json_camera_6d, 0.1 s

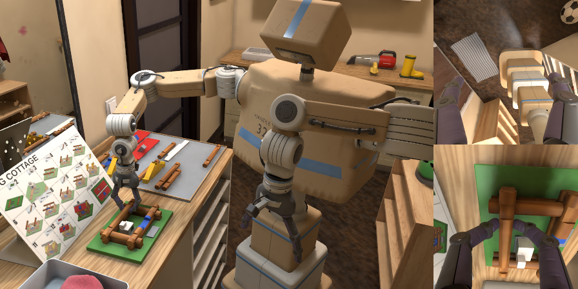R -311 219 1229, -8 91 40, 96 18 -23, 16, tips 0 -16 146, 0 17 146. L 121 215 804, -3 88 48, -72 -35 60, 126, tips 0 75 146, 0 -74 147. Base. Camera 841, 3 -88 -48
{"right": {"position": [-0.311, 0.219, 1.229], "rotation": [0.277, -0.365, 0.889, 0.958, 0.179, -0.225], "gripper": 0.016, "thumb": [0.000, -0.016, 0.146], "index": [0.000, 0.017, 0.146]}, "left": {"position": [0.121, 0.215, 0.804], "rotation": [-0.689, 0.329, -0.646, -0.724, -0.346, 0.596], "gripper": 0.126, "thumb": [0.000, 0.075, 0.146], "index": [0.000, -0.074, 0.147]}, "base": [0.000, 0.000, 0.000]}

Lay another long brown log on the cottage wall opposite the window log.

{"right": {"position": [-0.312, 0.220, 1.229], "rotation": [0.277, -0.364, 0.889, 0.958, 0.179, -0.225], "gripper": 0.001, "thumb": [0.000, -0.008, 0.143], "index": [0.000, 0.007, 0.143]}, "left": {"position": [0.121, 0.215, 0.804], "rotation": [-0.689, 0.329, -0.646, -0.724, -0.346, 0.596], "gripper": 0.126, "thumb": [0.000, 0.075, 0.146], "index": [0.000, -0.074, 0.147]}, "base": [0.000, 0.000, 0.000]}
